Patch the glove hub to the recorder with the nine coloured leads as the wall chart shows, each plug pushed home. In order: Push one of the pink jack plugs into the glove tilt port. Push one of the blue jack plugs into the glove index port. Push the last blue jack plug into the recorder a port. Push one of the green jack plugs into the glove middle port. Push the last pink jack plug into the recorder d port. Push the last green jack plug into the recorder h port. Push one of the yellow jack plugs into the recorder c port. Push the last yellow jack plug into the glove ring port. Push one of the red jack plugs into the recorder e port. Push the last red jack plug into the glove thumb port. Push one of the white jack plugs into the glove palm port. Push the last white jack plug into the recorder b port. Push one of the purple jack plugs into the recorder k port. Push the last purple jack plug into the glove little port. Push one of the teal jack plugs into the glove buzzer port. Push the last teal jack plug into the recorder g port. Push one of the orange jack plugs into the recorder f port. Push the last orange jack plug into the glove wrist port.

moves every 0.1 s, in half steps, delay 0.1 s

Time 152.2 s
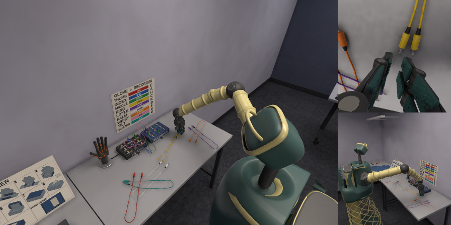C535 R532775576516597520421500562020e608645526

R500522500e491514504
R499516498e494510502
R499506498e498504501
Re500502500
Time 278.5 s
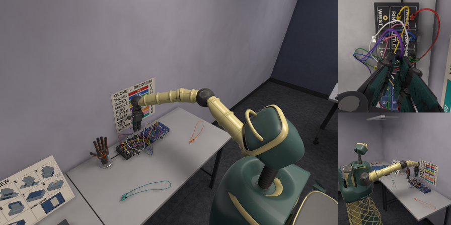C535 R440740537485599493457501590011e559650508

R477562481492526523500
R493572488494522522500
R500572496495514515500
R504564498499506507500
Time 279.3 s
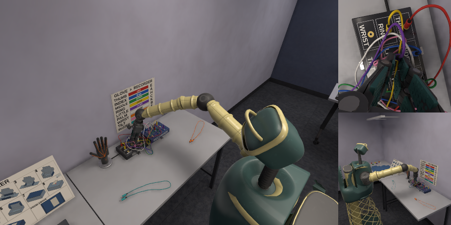C535 R437760535471595491471500596011e561660513

hold
R499500498
hold
R497506499
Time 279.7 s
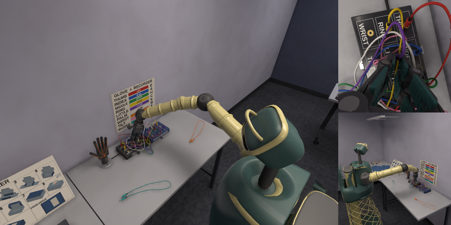C535 R438760535472595491470500596011e561660513

R497512499
R499514498
R500510500
R500508500
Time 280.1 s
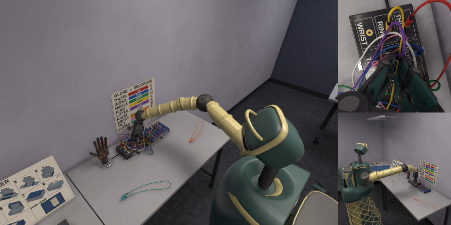C535 R437763535472595491470500596011e561662513

R499508498
R499510498
R499510498
hold
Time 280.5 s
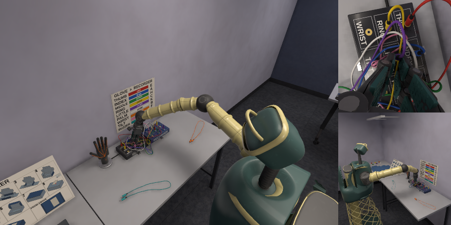C535 R437763535471595491471500596011e561662513

hold
R500502500
R502496499
hold
R500498500
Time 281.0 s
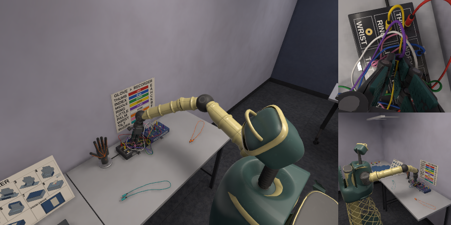C535 R437763535472595491470500596011e561662513

R501504502
R500508500
R503506501
R499502498
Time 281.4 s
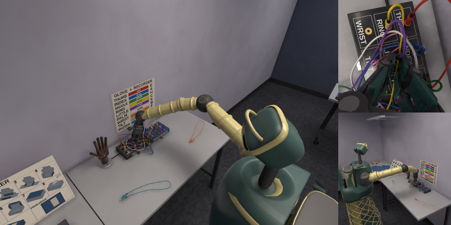C535 R438764536471595491470500596011e561662513

R499502498
hold
hold
R499508498
R499516498
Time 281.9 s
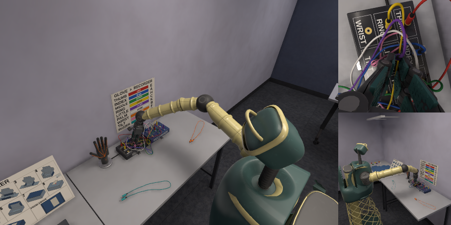C535 R438765536471595491471500596011e561662513

R499520498
R499522498
R502524499
R500526500
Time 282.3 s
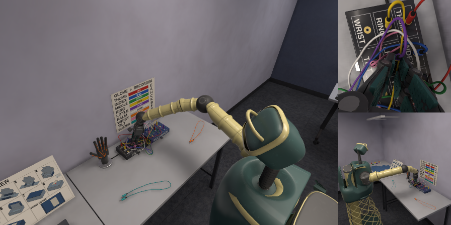C535 R438766536470595491471500596011e561664513

hold
R499516498
R499508498
R499498498
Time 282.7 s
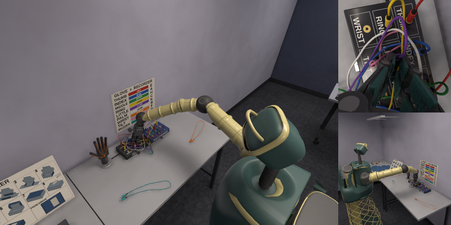C535 R438767536471595492471500596011e560664513

R499496498
hold
hold
R499496498498500501514
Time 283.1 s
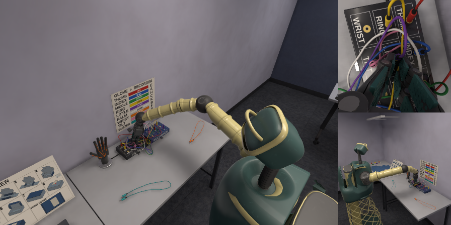C535 R438767536472596492471500596011e560664513

R499496498498500501511
hold
hold
R500494500
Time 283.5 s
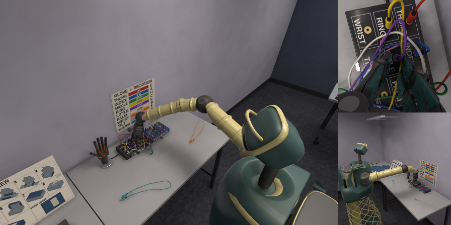C535 R437766535472595491471500596022e560664513

R500482500
R500460500
R500434500
R500418500502498499500
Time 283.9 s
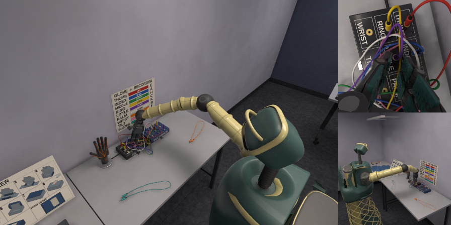C535 R438755536471595491470500596022e562659513

R499412498501494497500
R498422496501486493512
R496442495504474490500
R495464489505468487500
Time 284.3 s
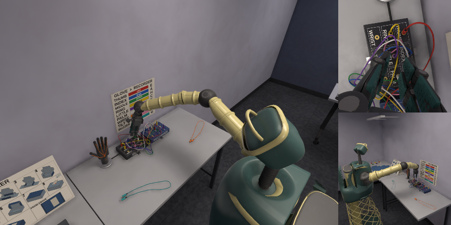C535 R437741535477597490460500592034e562651511

R498482479507466486500
R499492472507464486500
R499496470507464486500
R500498468510466487500
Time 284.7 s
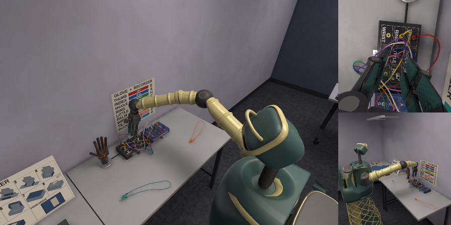C535 R437738530489599491437500577034e556651507

R499498466511466489500
R499494466511466489500
R500494468513466488500
R499496466513466490500
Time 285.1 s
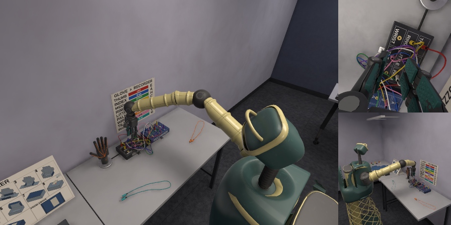C535 R437738522499600499419500558034e551648502

R498496464514466492500
R497494462514464492500
R497496462514464492500
R498496464513466495500
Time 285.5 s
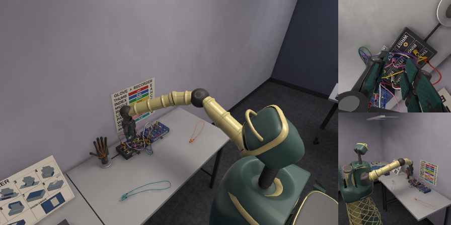C535 R437737514504599510406500534034e548643498

R499496461514466497500
R501496461516466496500
R501496461516466498500
R498498460514466498500
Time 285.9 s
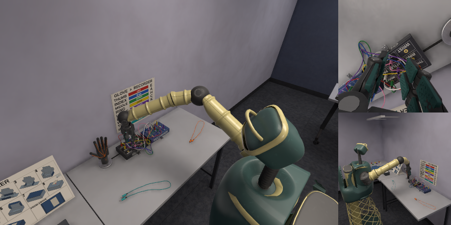C535 R437736506502597523400500508034e547636494

R499496461515466500500
R501496461515466500500
R502496458513466501500
R502496458514464503500
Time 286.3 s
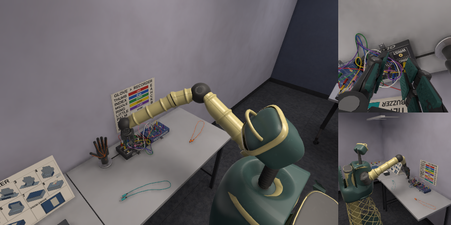C535 R437736497494594534402500482034e547630490

R502498458515464505500
R502496458515466505508e504462479
R504496457513466505500
R504496457512466508500
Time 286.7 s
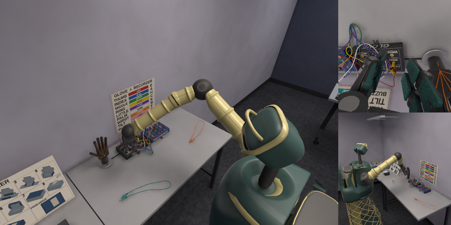C535 R438735486478588541412500453042e549622486

R505500459512466508500
R505498459512466508500
R507498458513466510500
R507496458511466511500
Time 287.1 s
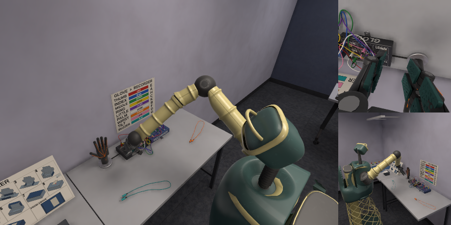C535 R439735478463583542425500434042e551615483

R508498458511466511500
R507498460509464511500
R507500460507464512500
R509500459508466514500
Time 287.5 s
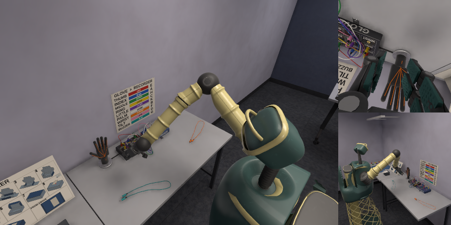C535 R440734469445576536446501416042e555613485

R509500459508466514500
R509500459506466515500
R510500461504464516500
R511500463503464514500
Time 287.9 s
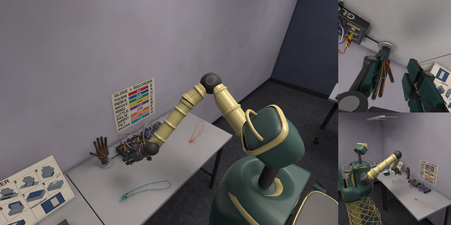C535 R443735459428566521473501404042e561618493

R509500464502466514500
R508500462501466517500
R509500464501464517500
R512504465500464515500
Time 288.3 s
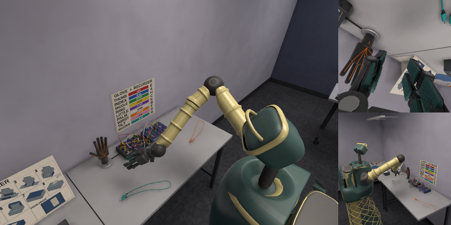C535 R445734450418557501500501400042e569629506

R510510466498464516500
R509522464496464517500
R510542466496466517500
R509556468496466517500e529632551
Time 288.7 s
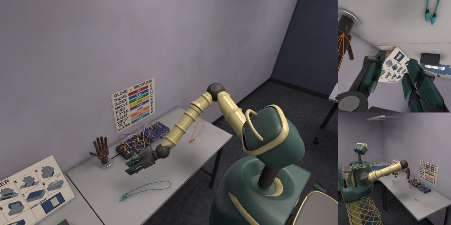C535 R447739443415548481522501403042e577650518

R509564468495466515500e531640544
R508566473493470514500e538652539
R508566477492472512500e537656528
R507564480494472511500
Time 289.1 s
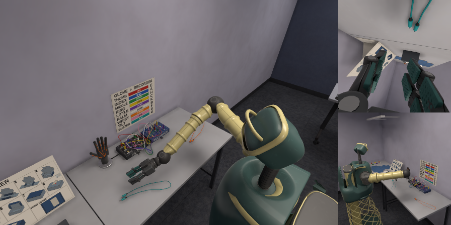C535 R449753437417539459545500411042e583680526

R505562485494474511500
R503560490491476510500
R503550497492482508500
R502528499498490505500
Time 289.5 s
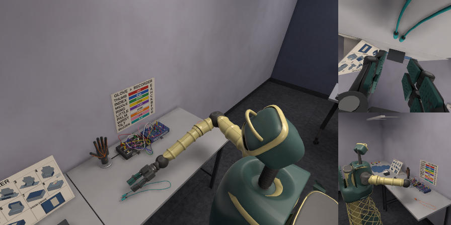C535 R450766434424531443560500420042e591709526

R500506500499498503500
R499500498
hold
R498504501
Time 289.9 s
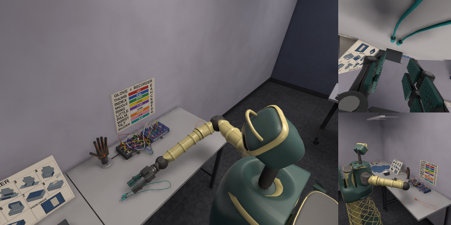C535 R450766435424530442561501420042e592712526

R500512500
R501516497500498500500
hold
R498502501
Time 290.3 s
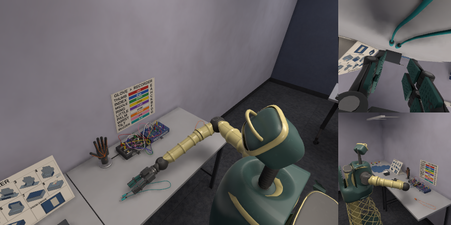C535 R450769434425530442561500421042e592714525

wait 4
R500500500
hold
hold
R482506503500500500486
R466514506500498500500
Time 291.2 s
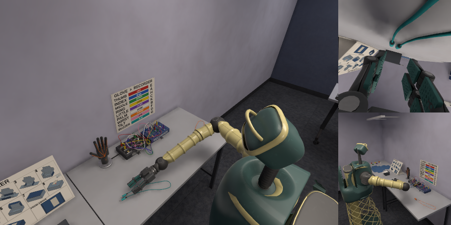C535 R450769435425530442561500421042e591715525

R458518504500496500500
R462518503
R477518503
R494518500500500500500
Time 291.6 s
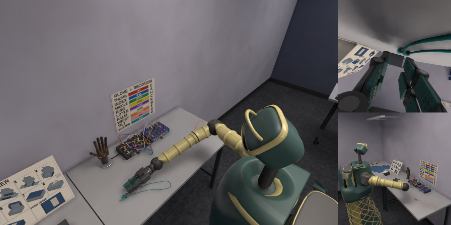C535 R441773436426530440563500422028e586720522

R500518500
R500512500500500500504
R498506490
R494502481
